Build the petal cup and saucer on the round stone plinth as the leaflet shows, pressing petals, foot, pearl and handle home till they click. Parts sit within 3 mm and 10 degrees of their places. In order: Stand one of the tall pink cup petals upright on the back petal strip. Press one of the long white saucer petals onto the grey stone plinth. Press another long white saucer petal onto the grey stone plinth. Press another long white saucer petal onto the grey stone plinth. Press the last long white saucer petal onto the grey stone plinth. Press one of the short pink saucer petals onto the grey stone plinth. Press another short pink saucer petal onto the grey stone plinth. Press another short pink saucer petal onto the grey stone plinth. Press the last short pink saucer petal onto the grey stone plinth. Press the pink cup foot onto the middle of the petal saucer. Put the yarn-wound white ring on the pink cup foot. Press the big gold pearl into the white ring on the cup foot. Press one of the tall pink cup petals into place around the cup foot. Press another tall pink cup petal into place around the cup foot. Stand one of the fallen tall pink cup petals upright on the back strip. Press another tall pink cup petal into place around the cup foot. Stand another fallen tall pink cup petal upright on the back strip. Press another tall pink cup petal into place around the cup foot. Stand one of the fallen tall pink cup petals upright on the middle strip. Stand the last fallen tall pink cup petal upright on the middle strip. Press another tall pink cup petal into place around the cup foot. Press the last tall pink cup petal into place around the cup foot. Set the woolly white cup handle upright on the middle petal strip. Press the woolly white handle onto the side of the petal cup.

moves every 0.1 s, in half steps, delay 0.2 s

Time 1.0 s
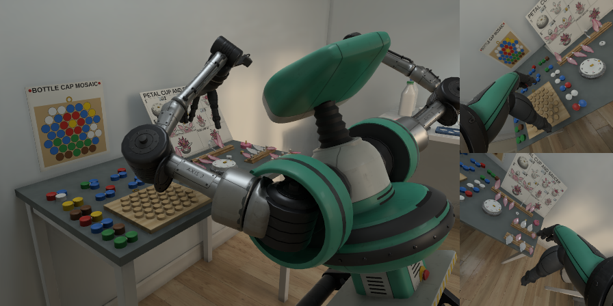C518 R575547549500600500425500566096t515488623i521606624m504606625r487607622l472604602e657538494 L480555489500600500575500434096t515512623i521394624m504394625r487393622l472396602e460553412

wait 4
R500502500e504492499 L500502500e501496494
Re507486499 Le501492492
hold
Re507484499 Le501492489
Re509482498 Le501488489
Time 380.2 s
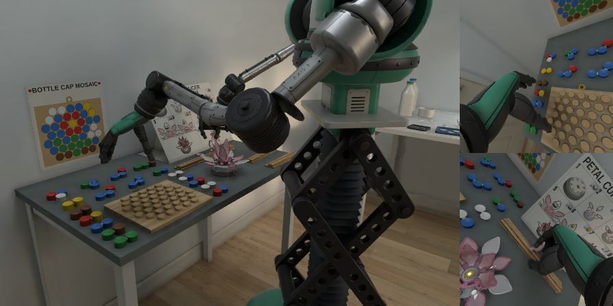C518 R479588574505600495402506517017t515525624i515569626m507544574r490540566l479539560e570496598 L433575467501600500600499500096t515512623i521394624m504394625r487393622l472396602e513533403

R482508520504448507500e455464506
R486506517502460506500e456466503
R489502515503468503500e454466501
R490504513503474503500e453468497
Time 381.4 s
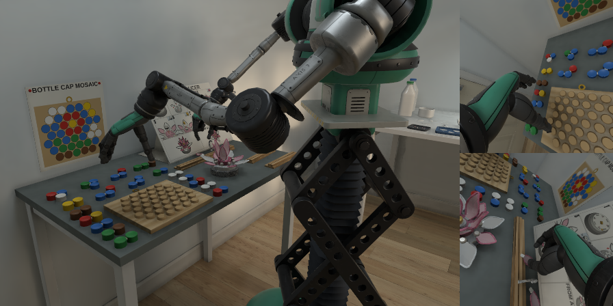C518 R472591580499600499410499456017t515525624i515569626m507544574r490540566l479539560e554486599 L433575467501600500600499500096t515512623i521394624m504394625r487393622l472396602e513533403

Rt500493501i499508501
Rt500481502i499521501
Rt501474501i500529499
Rt501473499i501528497
Rt500479497
hold
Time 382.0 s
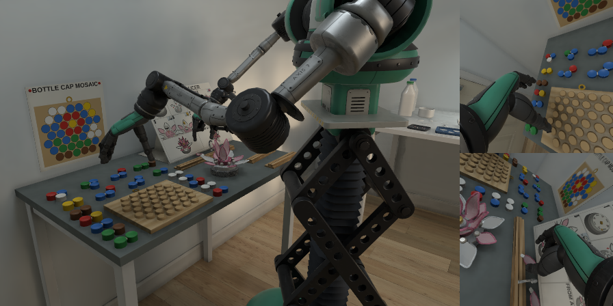C518 R472591580499600499410499456049t515504626i514593626m507544574r490540566l479539560e554486599 L433575467501600500600499500096t515512623i521394624m504394625r487393622l472396602e513533403

hold
hold
hold
hold
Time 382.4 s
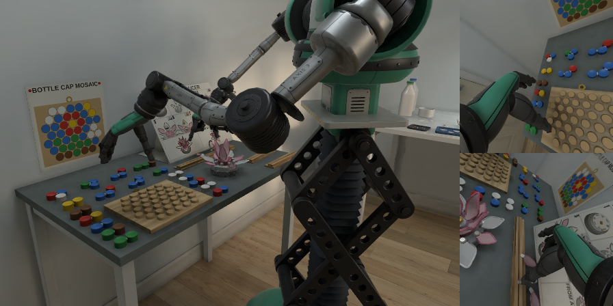C518 R472591580499600499410499456072t515488623i515605624m507544574r490540566l479539560e554486599 L433575467501600500600499500096t515512623i521394624m504394625r487393622l472396602e513533403

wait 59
R501498502
R501494507501500502500
R503488516
R506484523501498504500
R509482529502498506500
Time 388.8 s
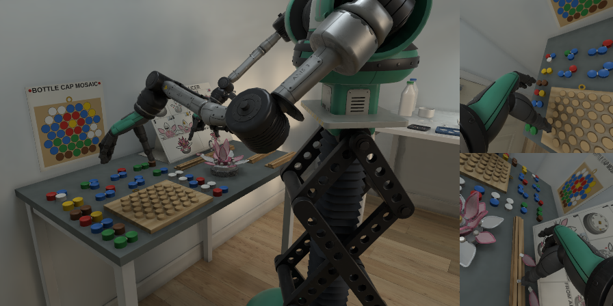C518 R473590581499600500410499456072t515488623i515605624m507544574r490540566l479539560e557487599 L433575467501600500600499500096t515512623i521394624m504394625r487393622l472396602e513533403

R510484531502498506500e563550495
R511490530501498504500e568564488
R511498522e560580479
R513508515501500502500e553590470
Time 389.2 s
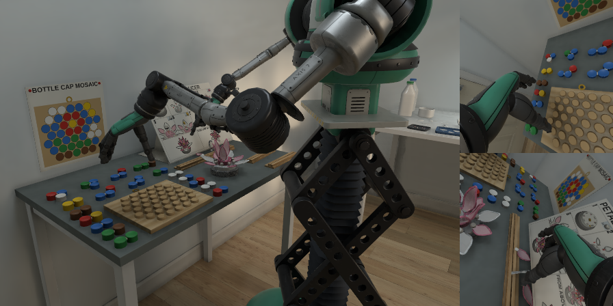C518 R474587588495600501411496455072t515488623i515605624m507544574r490540566l479539560e569496598 L433575467501600500600499500096t515512623i521394624m504394625r487393622l472396602e513533403

R507514502e541596461
R501522492502502499500e526600453
R492524481500502497500e509596448
R487524472499502496500e498590444
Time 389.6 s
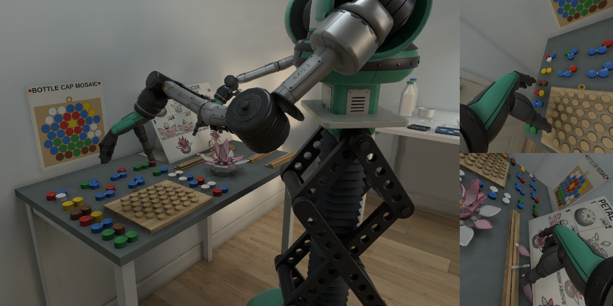C518 R476590589495600502411496455072t515488623i515605624m507544574r490540566l479539560e578515591 L433575467501600500600499500096t515512623i521394624m504394625r487393622l472396602e513533403

R486522467498500494500e488578445
R485518466e485564450
R485514469497500497500e483548460
R488510476e487534472
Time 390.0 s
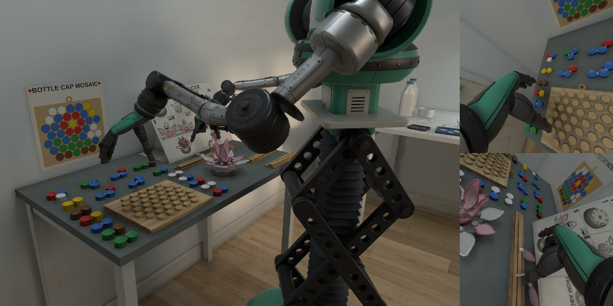C518 R474595583498600500410498456072t515488623i515605624m507544574r490540566l479539560e576532580 L433575467501600500600499500096t515512623i521394624m504394625r487393622l472396602e513533403

R493502488e492518484
hold
hold
hold
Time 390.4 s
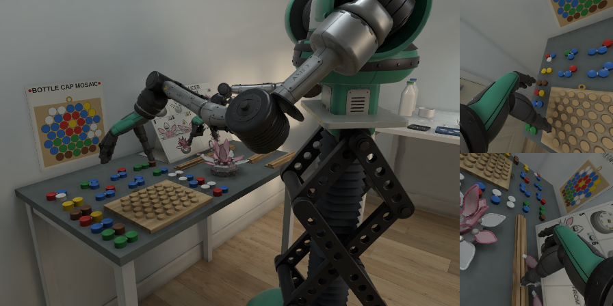C518 R472596580499600499410499456072t515488623i515605624m507544574r490540566l479539560e574536576 L433575467501600500600499500096t515512623i521394624m504394625r487393622l472396602e513533403

hold
R500500500
hold
Ri499498501
R500504500t500506502i499488502
R500508500t500511501i500483499
R502518499502502499500t500511501i500489500
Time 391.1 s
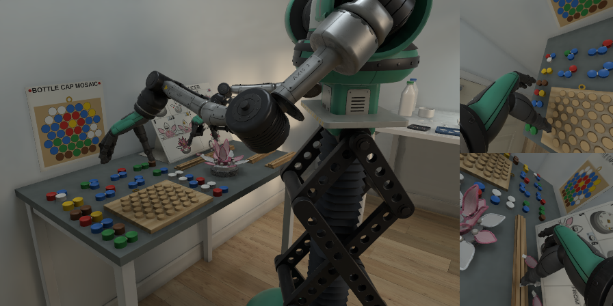C518 R472596580499600499410499456069t515489623i515602625m507544574r490540566l479539560e574536576 L433575467501600500600499500096t515512623i521394624m504394625r487393622l472396602e513533403

R503524500t500511500i500496498
R503528500t500509496i500495491
R500524500t500511490i501489483
R500518500t501512483i501489484
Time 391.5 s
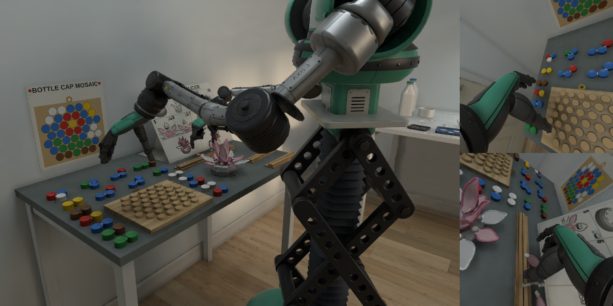C518 R473601580500600500410500457044t515505623i515585621m507544574r490540566l479539560e574537575 L433575467501600500600499500096t515512623i521394624m504394625r487393622l472396602e513533403

R500510500t501509485i502491490
Rt501510491i501490498
Rt501511497i501490500
R500500500t501512499i501490500
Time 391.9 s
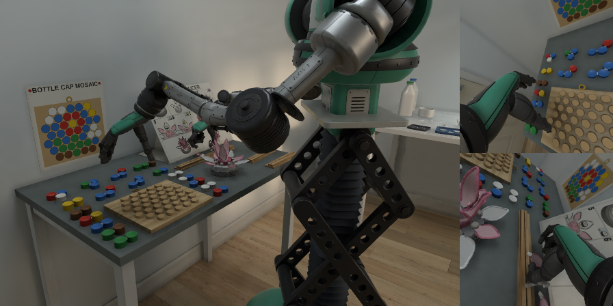C518 R473603580500600500410499457027t516516607i517574608m507544574r490540566l479539560e573538574 L433575467501600500600499500096t515512623i521394624m504394625r487393622l472396602e513533403

Rt501509500i501494500
Rt501506500
Rt500499500i500499499
Rt499496499i500496498m500500499r500500499l500500499
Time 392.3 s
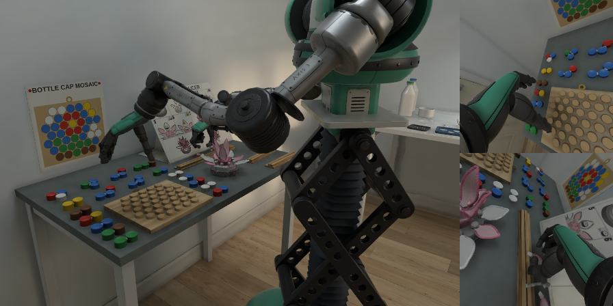C518 R473604580500600500410499457010t518529607i518564608m507544574r490540566l479539560e573538574 L433575467501600500600499500096t515512623i521394624m504394625r487393622l472396602e513533403

Rt500498500i500499500m500500501r500500501l500499500
R498504501498504501500m500500501
R497514503498508504500t500503499i500499500m499500500r500500499l500500499
R496522501498510504500t500502500i500501500m499500500r501500500l500501500
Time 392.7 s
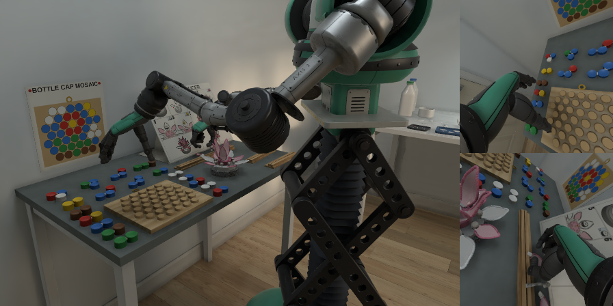C518 R473604580499600499409499458012t517527607i518563608m507543574r490540566l479539560e573538574 L433575467501600500600499500096t515512623i521394624m504394625r487393622l472396602e513533403

R497528500500508503500t500501499i500499499r500500499
R498526501500504503500t500502500i500501500r500500501l500500501
R500522500t500502500
R500514500
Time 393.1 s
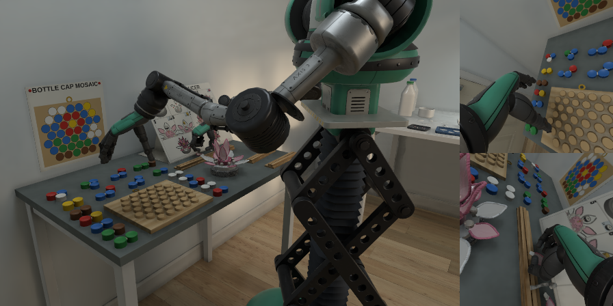C518 R472609580497600499407497463009t517529606i518563607m506543574r490540566l478539560e573540571 L433575467501600500600499500096t515512623i521394624m504394625r487393622l472396602e513533403

R500508500
R500502500
hold
hold
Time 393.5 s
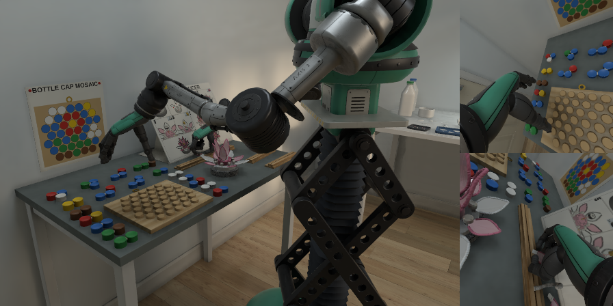C518 R472611580496600499407496463008t517530606i518563607m506543574r490540566l478539560e572541571 L433575467501600500600499500096t515512623i521394624m504394625r487393622l472396602e513533403

hold
R500500500
R500502500
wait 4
R500502500
hold
hold
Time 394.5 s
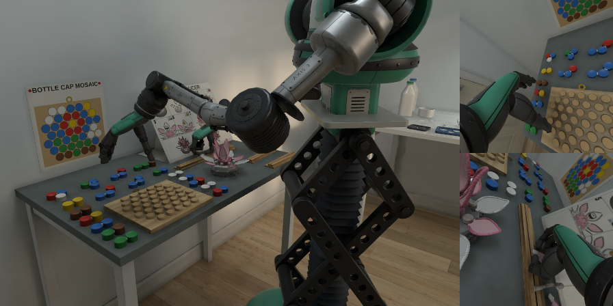C518 R472612580497600499407496463008t517530606i518563607m506543574r490540566l478539560e572541570 L433575467501600500600499500096t515512623i521394624m504394625r487393622l472396602e513533403

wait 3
R502502499
hold
hold
R500502500
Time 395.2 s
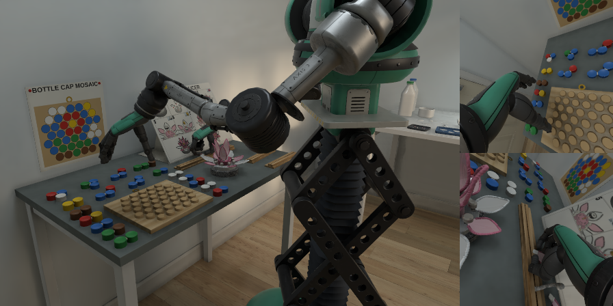C518 R472612580496600499407496463008t517530606i518563607m506543574r490540566l478539560e572541570 L433575467501600500600499500096t515512623i521394624m504394625r487393622l472396602e513533403

hold
R500502500
hold
hold
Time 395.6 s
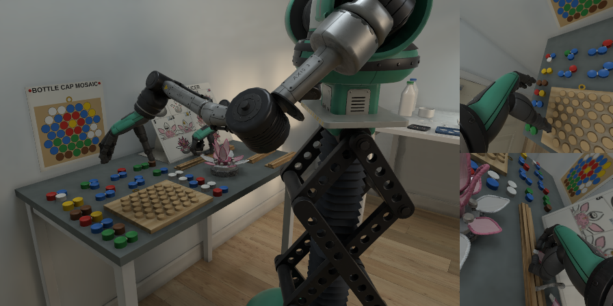C518 R472612580497600499407496463008t517531606i518563607m506543574r490540566l478539560e572541570 L433575467501600500600499500096t515512623i521394624m504394625r487393622l472396602e513533403

Rt501499501
hold
hold
R500500500
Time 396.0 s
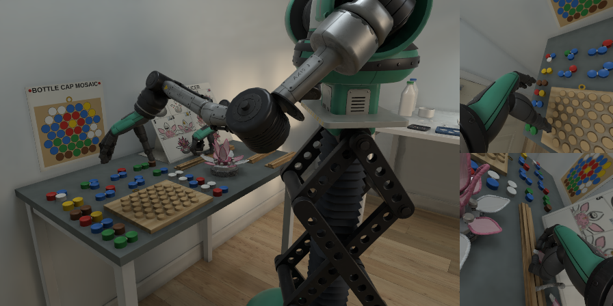C518 R472612580497600499407496463008t517531606i518563607m506543574r490540566l478539560e572541570 L433575467501600500600499500096t515512623i521394624m504394625r487393622l472396602e513533403

R500500500500502500500t500499502
Rt500502501i500497501
Rt500505500i500496500
R500502500i500495500
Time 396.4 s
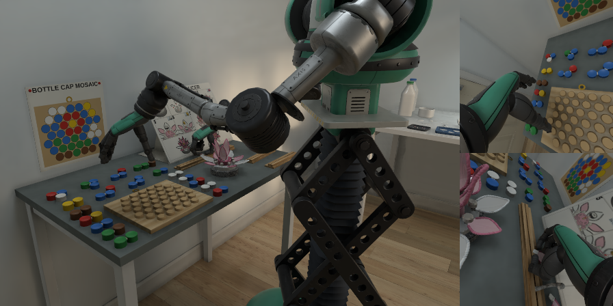C518 R472612580497600499407496463008t518530606i518563607m506543574r490540566l478539560e572541570 L433575467501600500600499500096t515512623i521394624m504394625r487393622l472396602e513533403

Ri501495500
Ri501495500
Rt500501500i501495500
Rt500502501i500499500
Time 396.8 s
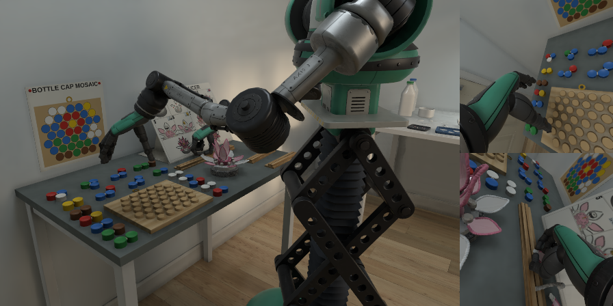C518 R472612580497600499407496464000t518535606i519558608m506543574r490540566l478539560e572541570 L433575467501600500600499500096t515512623i521394624m504394625r487393622l472396602e513533403

hold
Rt500499499i500497498l501500499
Rt500501498i501495497m501500497r500500497l501500497
hold
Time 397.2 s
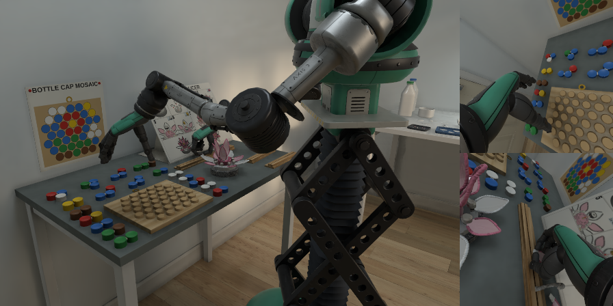C518 R472612580497600499407496464000t518536606i519557609m506543574r490540566l478539560e572541570 L433575467501600500600499500096t515512623i521394624m504394625r487393622l472396602e513533403

Rt500501500i500497499m501500497r500500497
Rm500500497r500500497l500500498
Rm500500497
Rr500501498l500501498
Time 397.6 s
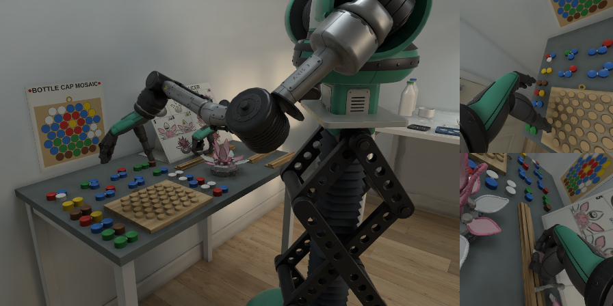C518 R472612580497600499407496464000t518535606i519555608m507543571r490540563l479539557e572541570 L433575467501600500600499500096t515512623i521394624m504394625r487393622l472396602e513533403

hold
hold
hold
hold
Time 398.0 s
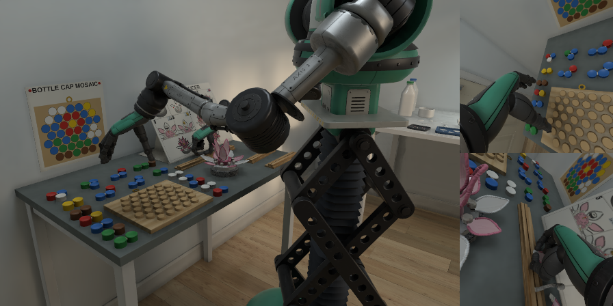C518 R472612580497600499407496464000t518535606i519555608m507543568r490541561l479540555e572541570 L433575467501600500600499500096t515512623i521394624m504394625r487393622l472396602e513533403

R500498500
R502494499
R502488499
R502484499t500503499
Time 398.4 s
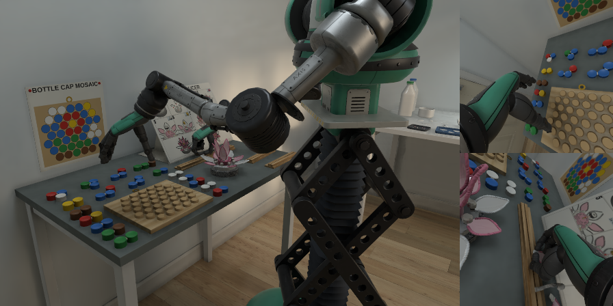C518 R472612580497600499407496464000t518535606i519555608m507543568r490541561l479540555e572541570 L433575467501600500600499500096t515512623i521394624m504394625r487393622l472396602e513533403

R503480497
R503480497
R503484497
R502488499
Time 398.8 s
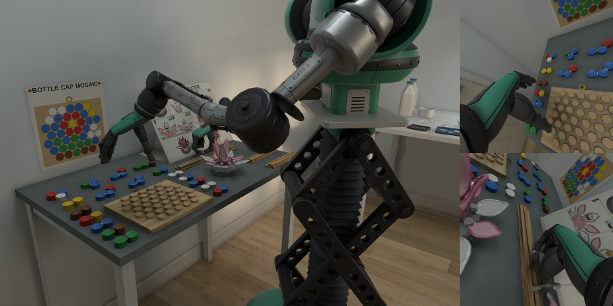C518 R472608580497600499407496464000t518535606i519555608m507543568r490541561l479540555e574540571 L433575467501600500600499500096t515512623i521394624m504394625r487393622l472396602e513533403

hold
hold
hold
R500492500
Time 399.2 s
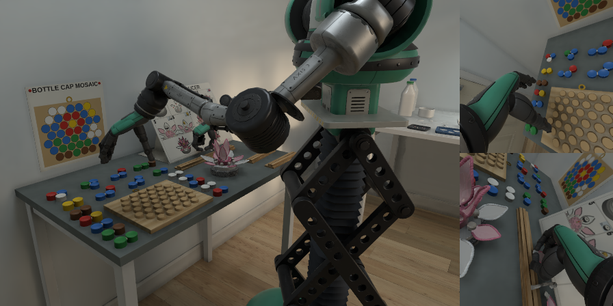C518 R473607580497600499407496464000t518535606i519555608m507543568r490541561l479540555e574540572 L433575467501600500600499500096t515512623i521394624m504394625r487393622l472396602e513533403

R500482500
R504472505
R509468508
R512464511500508500500
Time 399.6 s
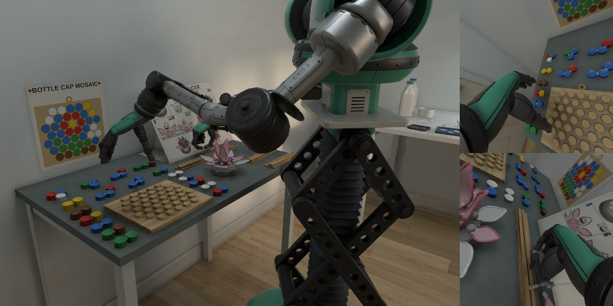C518 R473604580496600499407496464000t518535606i519555608m507543568r490541561l479540555e575539573 L433575467501600500600499500096t515512623i521394624m504394625r487393622l472396602e513533403

R514462514498518501500
R516464516498532501500
R517470514500544500500
R518472516499556498500
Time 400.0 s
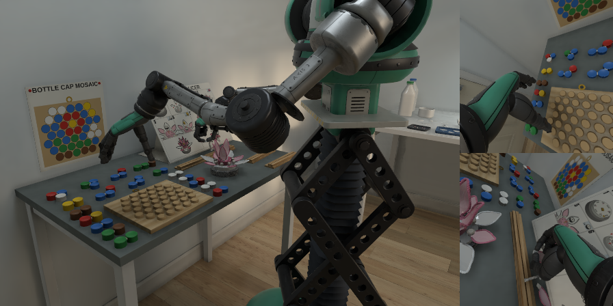C518 R476596583496600499403496475000t518535606i519555608m507543568r490541561l479540555e581537573 L433575467501600500600499500096t515512623i521394624m504394625r487393622l472396602e513533403

R518474519499562498500
R518474519500566500500t500503498r500501499
R519478520502566499500t500504498i500497499m500501499l500500499
R521482522502566499500m500501498r500501498
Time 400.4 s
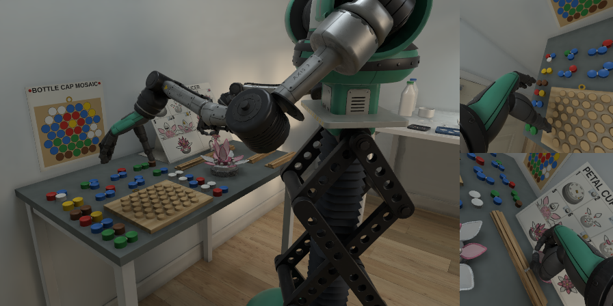C518 R480591587497600500402497517000t518535606i519555608m507543568r490541561l479540555e587542564 L433575467501600500600499500096t515512623i521394624m504394625r487393622l472396602e513533403

R521486522499566498500t501505498i501496499l500501498
R519490523499568498500i501496498m500500498r500501498
R519492523499568498500m500500498
R521498522502566499500e476518465
